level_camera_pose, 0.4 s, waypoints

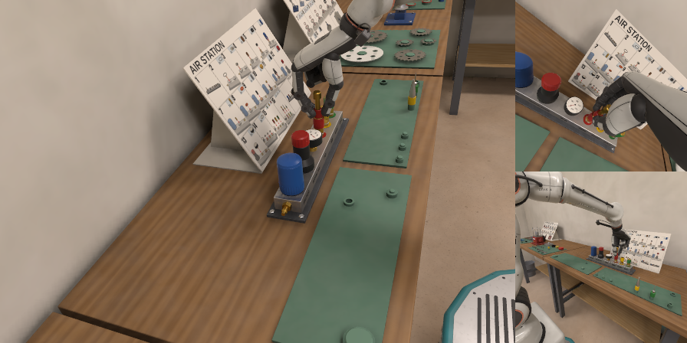R 81 490 909, 0 100 0, -93 0 37, 8, tips 21 51 176, 34 80 177, 8 80 179, -14 61 79, -31 60 72. Base. Camera 598, -8 58 81, 99 13 0
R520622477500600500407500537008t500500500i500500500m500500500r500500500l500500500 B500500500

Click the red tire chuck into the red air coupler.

R520622477500600499407500538013t500498500i500502500m500503500l501499501
